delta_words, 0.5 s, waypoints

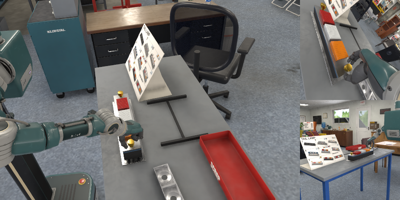R -116 736 669, 0 100 -1, 60 1 80, 38, tips 15 20 124, 24 74 125, 6 73 125, -10 40 66, -21 39 59. Base. Camera 828, -3 62 79, 100 5 0

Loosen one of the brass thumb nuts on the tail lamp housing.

R left 1 up 2 away 1 cw 35 close 1t500500500i500500500m500499500r500500500l500500499 B500500500
